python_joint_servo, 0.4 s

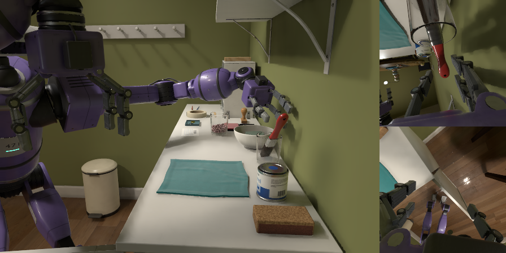R joints 138 45 -57 81 -80 115 -108, 614 27 215, 0 0 -100, 0 -100 0, 128. L joints -4 84 57 72 139 -61 -62, 597 616 164, 82 -44 -36, 48 88 0, 54. Torso joints 219. Camera 1061 -112 348, -74 62 -25, 65 76 -1
right.servo_j([2.404, 0.781, -0.998, 1.421, -1.397, 2.012, -1.891])
right.gripper.move(0.128)
left.servo_j([-0.067, 1.467, 0.989, 1.260, 2.433, -1.073, -1.081])
left.gripper.move(0.054)
torso.move(0.219)

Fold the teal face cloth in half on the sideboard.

right.servo_j([2.420, 0.778, -1.043, 1.431, -1.374, 1.974, -1.849])
right.gripper.move(0.120)
left.servo_j([-0.080, 1.460, 1.017, 1.255, 2.426, -1.094, -1.077])
torso.move(0.221)
